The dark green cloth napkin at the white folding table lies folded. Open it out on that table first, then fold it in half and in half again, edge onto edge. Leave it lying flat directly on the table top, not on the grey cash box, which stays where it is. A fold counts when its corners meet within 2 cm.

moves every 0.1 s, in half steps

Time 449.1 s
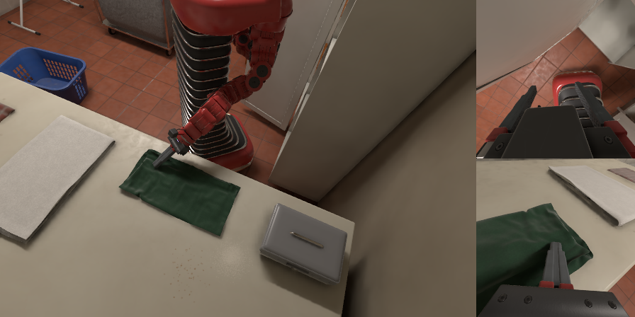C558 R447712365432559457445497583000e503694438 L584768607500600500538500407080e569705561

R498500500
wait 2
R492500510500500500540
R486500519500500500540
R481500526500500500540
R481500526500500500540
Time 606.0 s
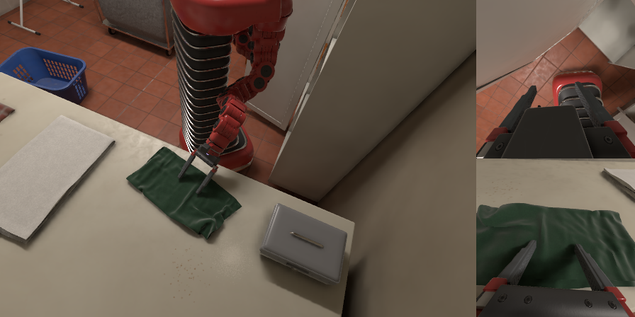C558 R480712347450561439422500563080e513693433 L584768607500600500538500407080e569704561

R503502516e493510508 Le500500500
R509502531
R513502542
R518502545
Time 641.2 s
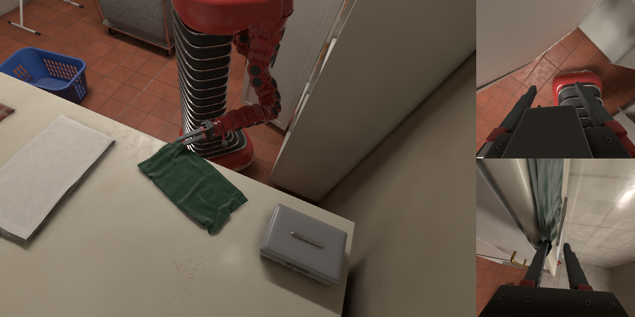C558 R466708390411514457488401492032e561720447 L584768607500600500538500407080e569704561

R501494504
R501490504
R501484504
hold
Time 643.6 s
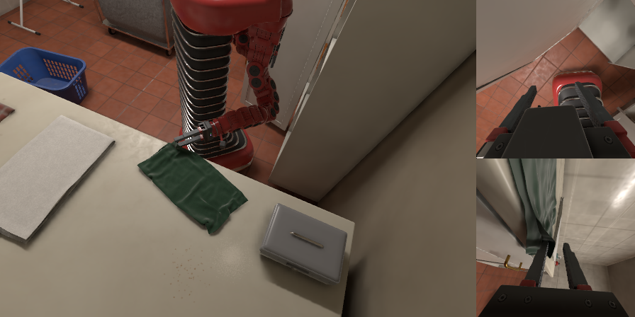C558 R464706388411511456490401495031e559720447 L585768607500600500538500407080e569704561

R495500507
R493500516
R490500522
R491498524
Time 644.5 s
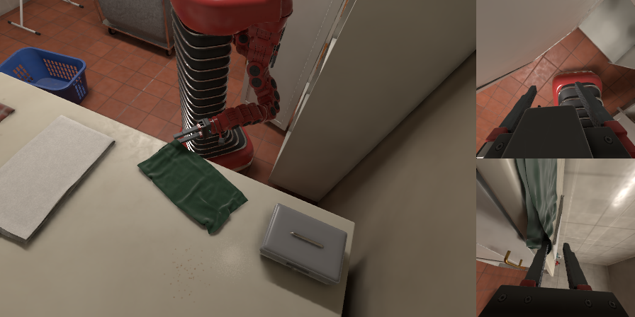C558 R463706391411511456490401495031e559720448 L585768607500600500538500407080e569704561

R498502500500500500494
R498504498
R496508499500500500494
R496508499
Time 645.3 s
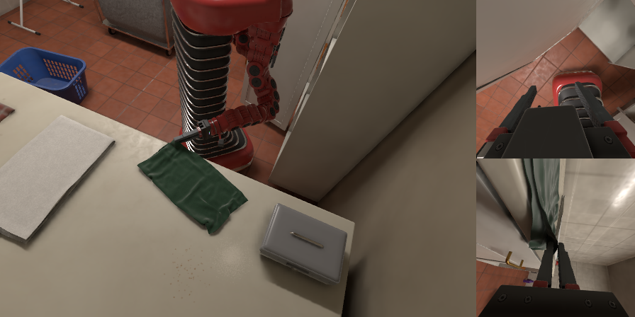C558 R462707391411511456491401495009e558721449 L585768607500600500538500407080e569704561

R498498500500500498497
hold
R498498500500500500497
hold
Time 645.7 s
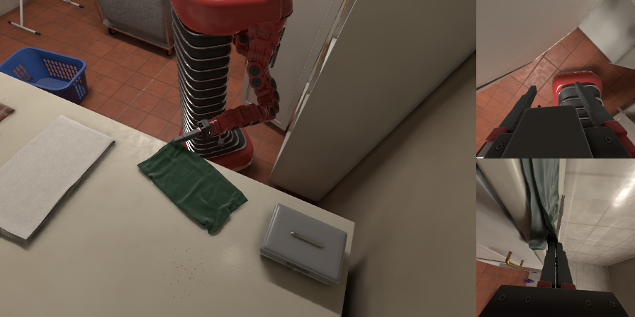C558 R462707391411511456490401495002e558721448 L585768607500600500538500407080e569704561

hold
R498500500500500500504
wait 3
R496498503
hold
hold
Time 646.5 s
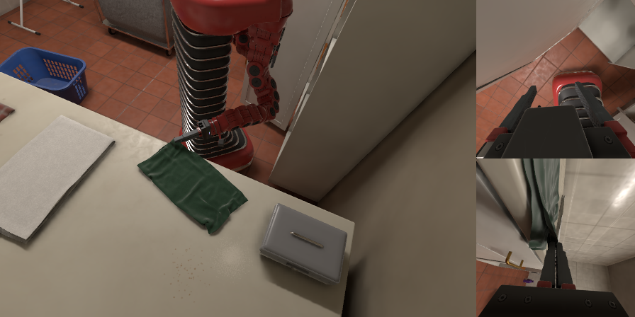C558 R462707391411511456490401495002e558721449 L585768607500600500538500407080e569704561

hold
hold
R499488494
R499480488498502500500e503486483
R500472482e501482477
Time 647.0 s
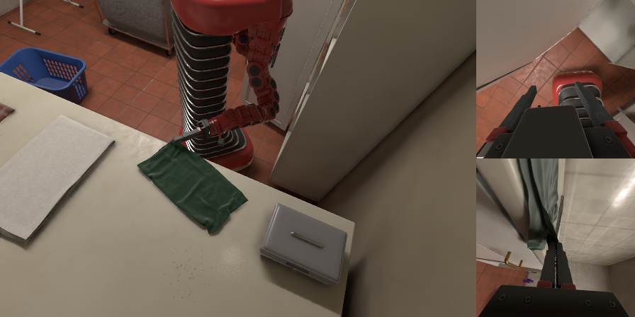C558 R462706390411511456491401495002e558721448 L585768607500600500538500407080e569704561

R500470480e497482476
R499468478e489488476
R497468478e483492477
R497468476e481494475
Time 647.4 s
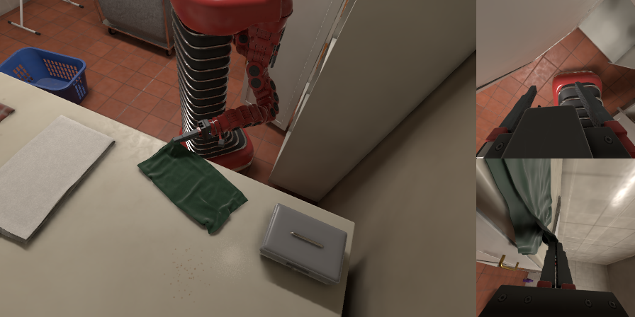C558 R463702387410510457491401495002e557718444 L585768607500600500538500407080e569704561

R497470478e479496478
R499478484e485496485
hold
hold
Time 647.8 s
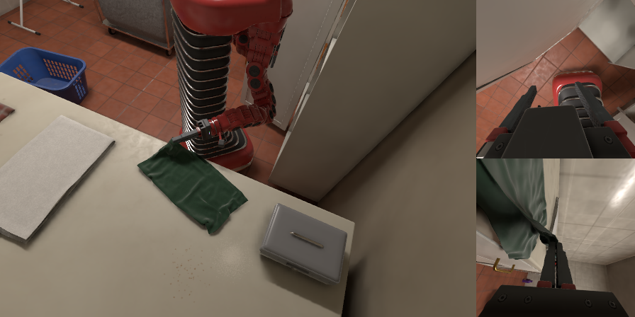C558 R462698384411510457491401496002e555718442 L585768607500600500538500407080e569704561

R498496498
hold
hold
R496498501514498507500
R496500503527496513500
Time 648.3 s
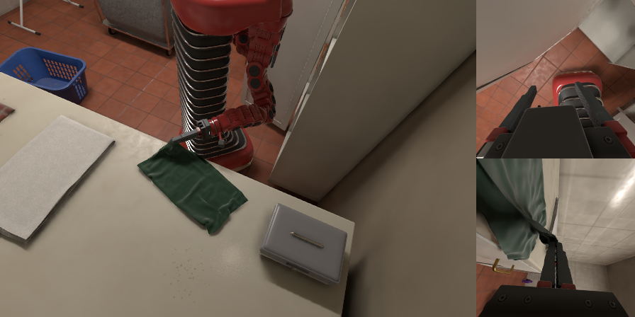C558 R462698384411510456491401495002e554718441 L585768607500600500538500407080e569704561

R496500503539494518500
R495500505543494522500
R495500505544494524500
R495500505546494523500
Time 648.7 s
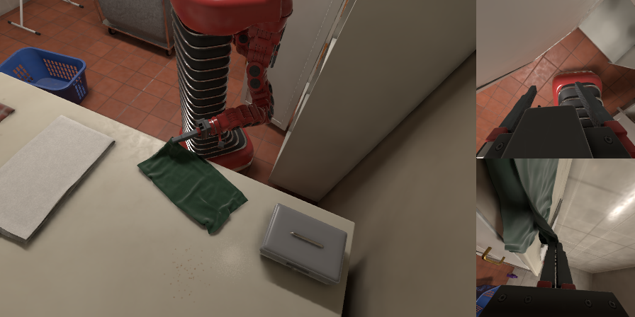C558 R462698384411510456502404474002e552720442 L585768607500600500538500407080e569704561

R495500505546494523500
R495500503546492523500
R495498503546492523500e483510508
R495498503546492523500
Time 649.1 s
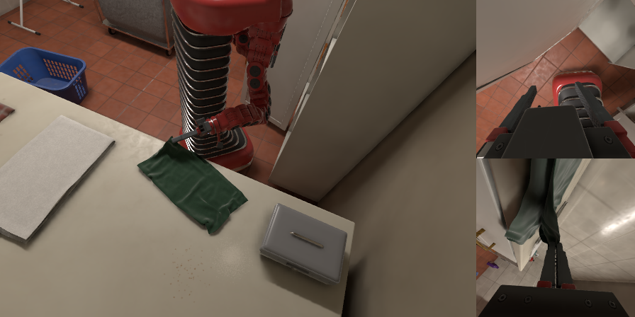C558 R462698385411510455515414452002e549722444 L585768607500600500538500407080e569704561

R495498505546494523500
R495500505546494523500
R495502505546494523500
R495502503543494522500
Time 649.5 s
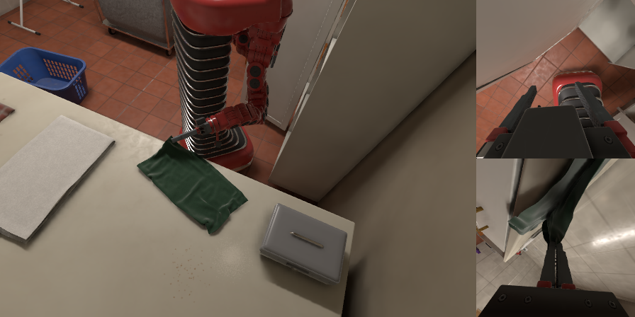C558 R461698385412510454527430434002e546723445 L585768607500600500538500407080e569704561

R495500503532494518500
R496500501520496510500
hold
hold
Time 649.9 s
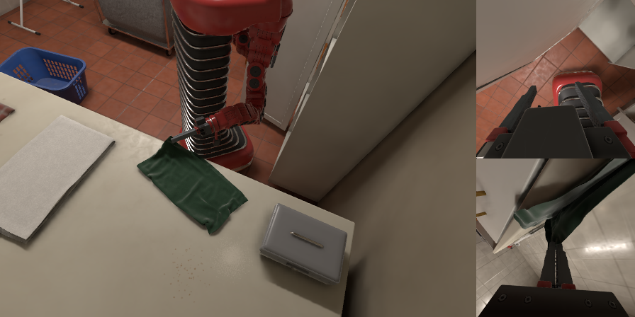C558 R461698386412510453533443425002e543724446 L585768607500600500538500407080e569704561

hold
hold
R496506509498500498500
R491514516495500497500
R488520523
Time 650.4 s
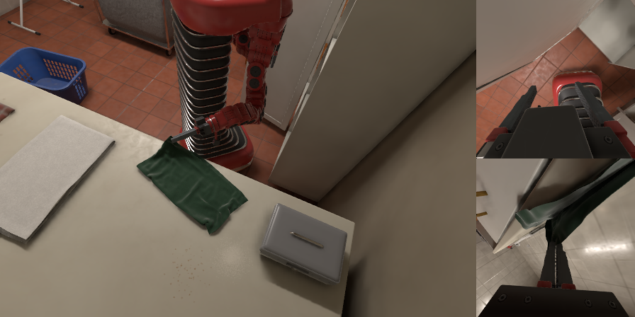C558 R461699386412510453533442425002e544725447 L585768607500600500538500407080e569704561

R487524525493502497500
R487524525491502496500
R488526523489502494500
R492528522484502491500
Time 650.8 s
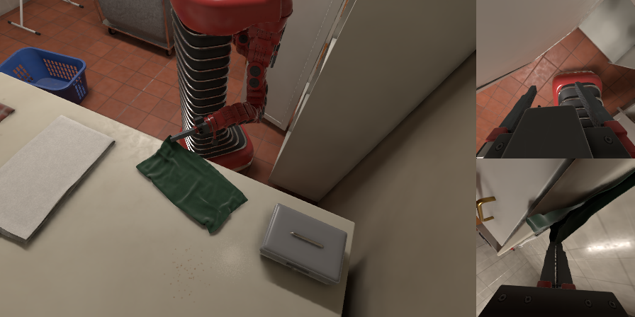C558 R459703390412510453531439428002e544727451 L585768607500600500538500407080e569704561

R496530521479504488500
R502530518470504484500e537502513
R507524513466504483500
R510518508461506480500
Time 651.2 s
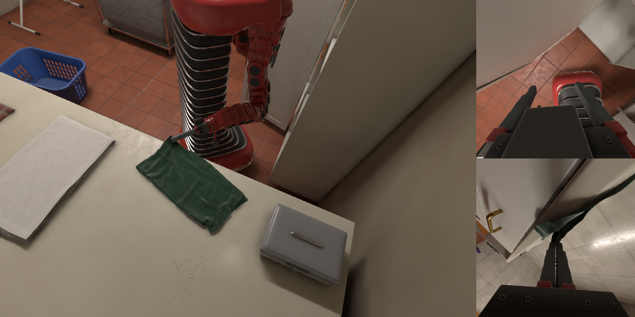C558 R459708393412510453525427436002e549728453 L585768607500600500538500407080e569704561

R511512504457506478500
R515508501454508477500
R516508499454508475500
R518506496454506475500
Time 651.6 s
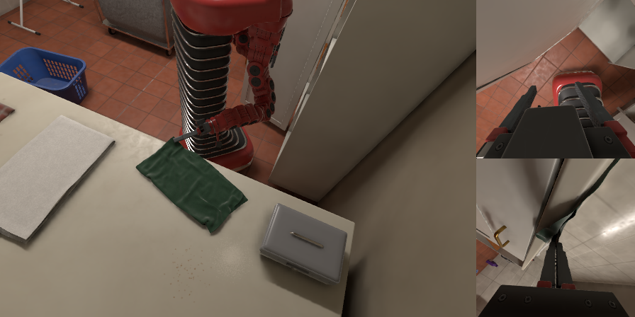C558 R462710393412510455514412454002e555726452 L585768607500600500538500407080e569704561

R518504496456506476500
R512504498468504482500
hold
hold
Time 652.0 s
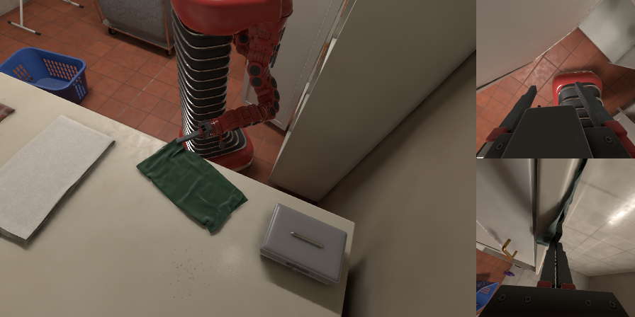C558 R464710392411511455504405470002e559723452 L585768607500600500538500407080e569704561

hold
hold
hold
R496502503489502496500
R496506503480504490500
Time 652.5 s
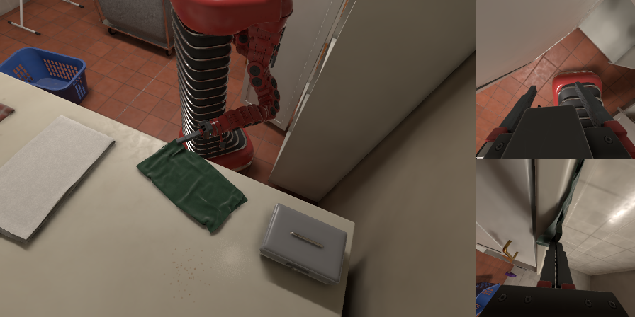C558 R464710392411511455503404472002e560723452 L585768607500600500538500407080e569704561

R497508505472506485500
R499510504470506486500
R499508504477506488500
hold
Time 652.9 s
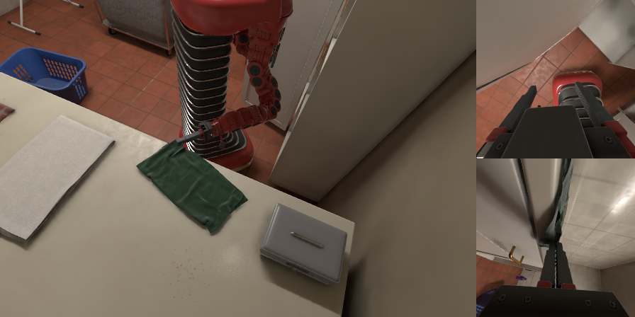C558 R464712393411510456495401487002e561723452 L585768607500600500538500407080e569704561

hold
R496500501
hold
hold
R498498500500500500512
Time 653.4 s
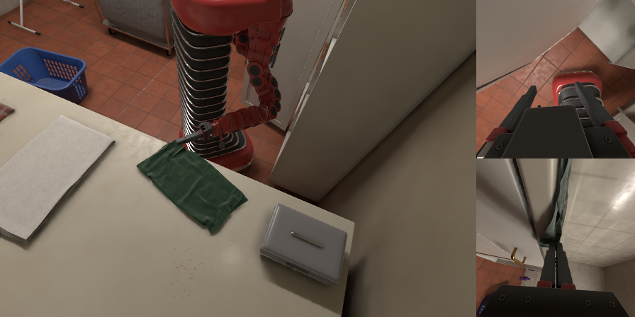C558 R464712393410510457494401490002e561723452 L585768607500600500538500407080e569704561

hold
hold
hold
hold
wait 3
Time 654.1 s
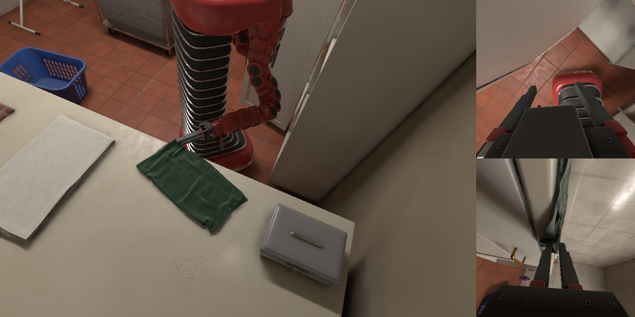C558 R464712393410510457494401490014e561723452 L585768607500600500538500407080e569704561

R508506507
R517510513502500498500
R526512519504498499500
R531508520506498501500e530500524
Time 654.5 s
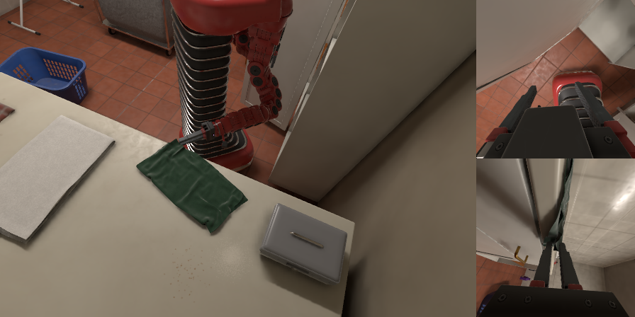C558 R467713395411511456494401488014e563724454 L585768607500600500538500407080e569704561

R531502520509498504500e530502526
R530498518511500506500e527502523
R523496514
hold
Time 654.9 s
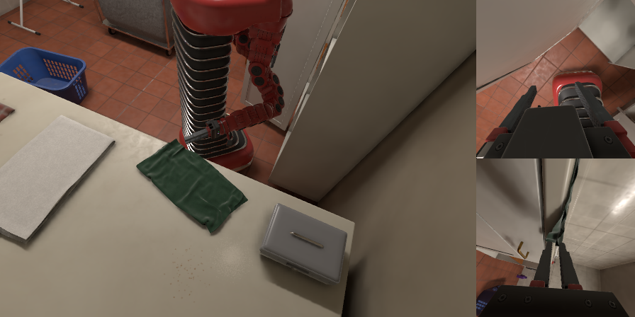C558 R472714397411511456496401483014e567724457 L585768607500600500538500407080e569704561

hold
hold
hold
hold
R491476496496502489486
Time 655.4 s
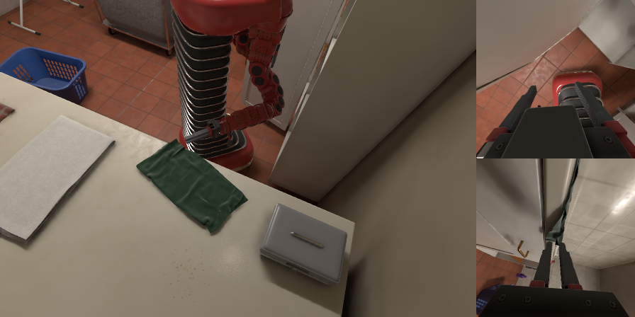C558 R472713397411511457496402483014e567724458 L585768607500600500538500407080e569704561

R484458491493502477500
R469450480493504467500
R457458470498506464500
R445474462504506462500
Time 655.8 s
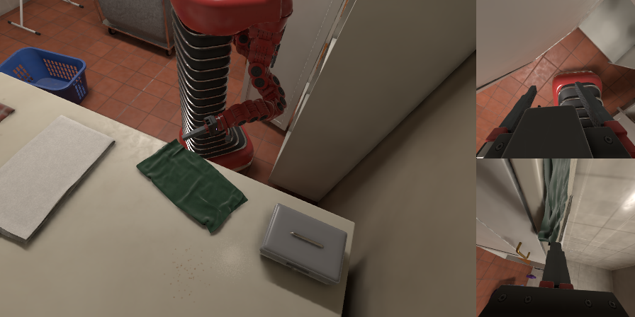C558 R468708395412521458483402486000e566714448 L585768607500600500538500407080e569704561

R438484456509506463500
R435494454509504463500
R440504457509504465500e401458427
R459518468509502474500e417488454
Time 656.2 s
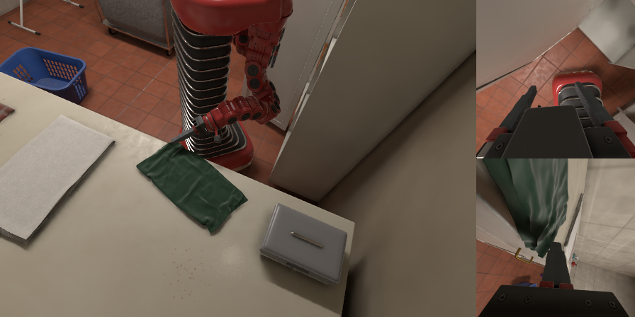C558 R461706389415537462467407484000e554705435 L585768607500600500538500407080e569704561

R477526480e441514480
R492528489
hold
hold
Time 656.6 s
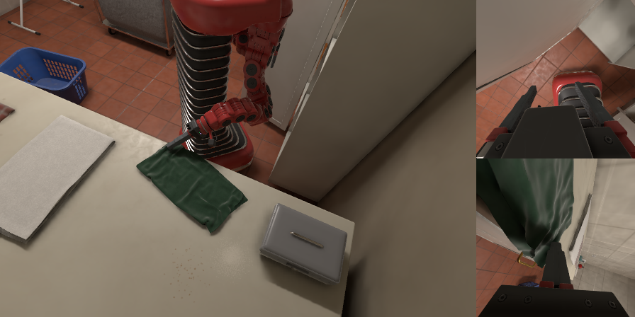C558 R457710385419545464459411481000e546707432 L585768607500600500538500407080e569704561

hold
hold
hold
R498500502
R500502500e495510503
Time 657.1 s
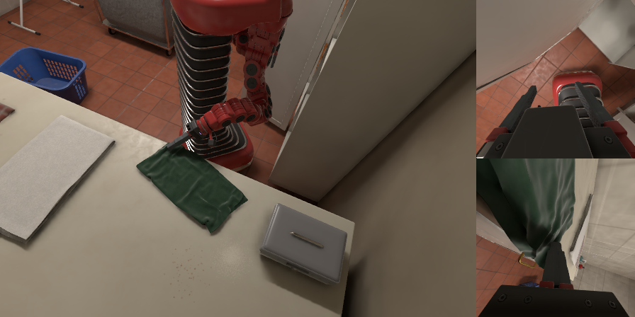C558 R457710385419546464458411481000e546707432 L585768607500600500538500407080e569704561

R500504500e493514504
R502504500e491516504
R502504500e491516504
R504504499e491516506
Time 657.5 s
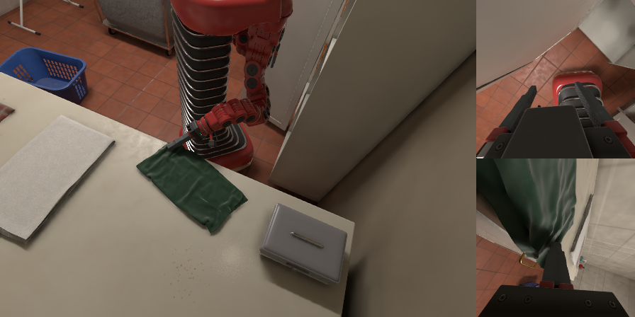C558 R457711385419546464459411481000e545709433 L585768607500600500538500407080e569704561

R504506499e491516506
R502506500e489516506
R502506500e491514506
R498498500500500500500e500498498
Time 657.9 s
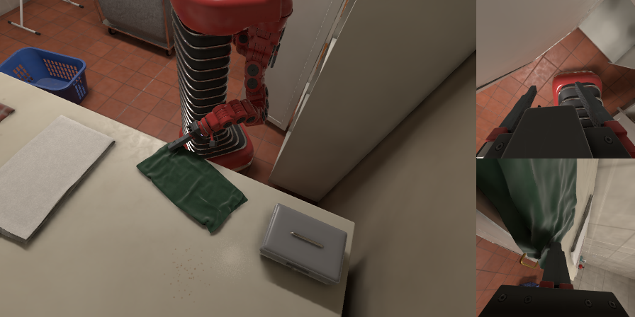C558 R458711385418545464459411482000e543712434 L585768607500600500538500407080e569704561

hold
hold
hold
hold
hold
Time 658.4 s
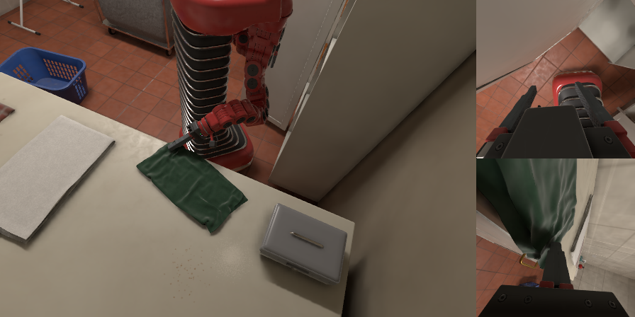C558 R458711385418545464459411481000e544711434 L585768607500600500538500407080e569704561

hold
R498502500
hold
R495502495
R490502490e483504495
R487502484e474504493
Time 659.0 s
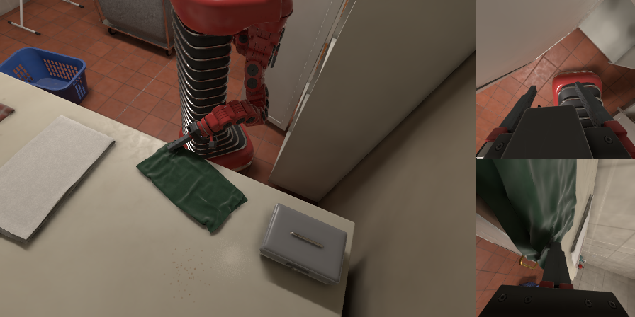C558 R457711384418545464459411482000e543711433 L585768607500600500538500407080e569704561

R486502482e472506494
Re478504494
hold
R495502495
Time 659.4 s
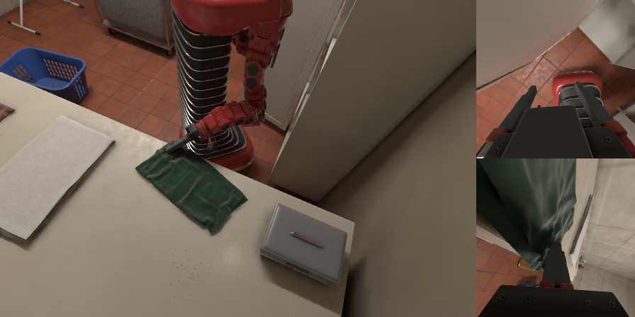C558 R456711383418545464459411481000e540712433 L585768607500600500538500407080e569704561

hold
hold
hold
R502480502496500503500
R510462508495498507500
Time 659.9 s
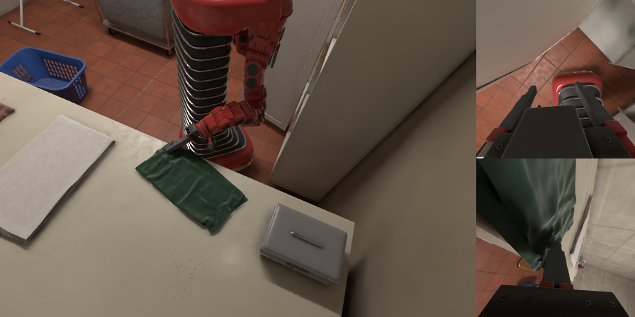C558 R456711382418544464460410482000e540712433 L585768607500600500538500407080e569704561

R521456520491498514500
R534464536490496519500
R543480548488496523500
R548488555489496525500
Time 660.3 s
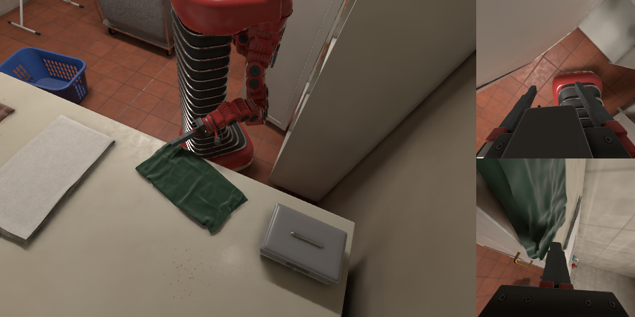C558 R462706387415535459468406486000e545715437 L585768607500600500538500407080e569704561

R546496556489498527500
R546506552490498529500
R537522541494498528500
R531542530497498527500
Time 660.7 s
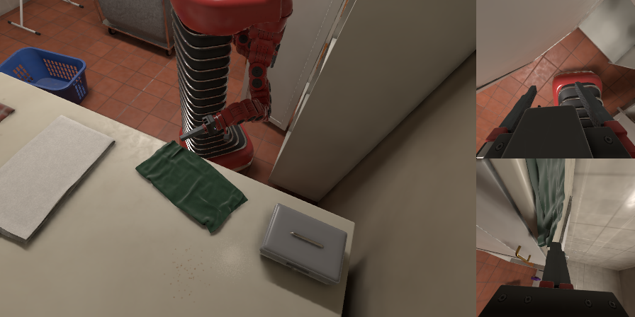C558 R469707395412521457482402490000e553724450 L585768607500600500538500407080e569704561

R523550522499498525500
R519550514500498520500
R512538508
hold
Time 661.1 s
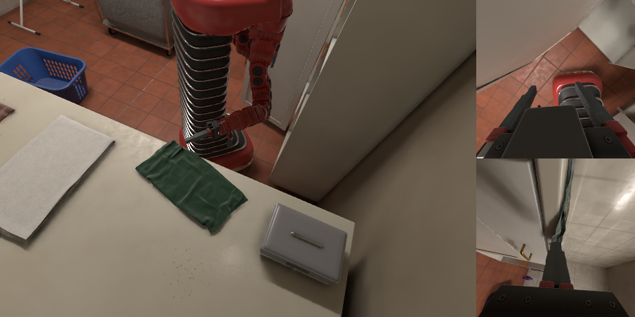C558 R472714397411512456492401489000e556732461 L585768607500600500538500407080e569704561

hold
R498502502500500502500
hold
hold
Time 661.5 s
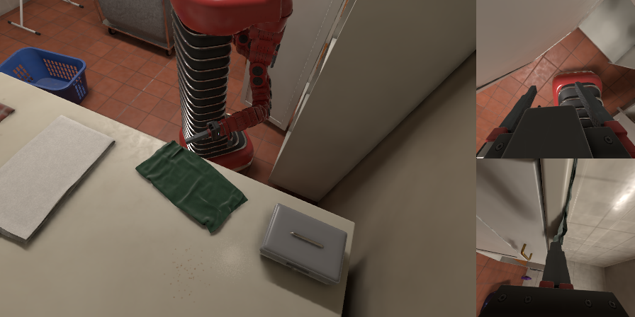C558 R472715397411511456493401489000e556733462 L585768607500600500538500407080e569704561

R498498500
R498498500500500500540
R498498500500500500540
R498498500500500500540
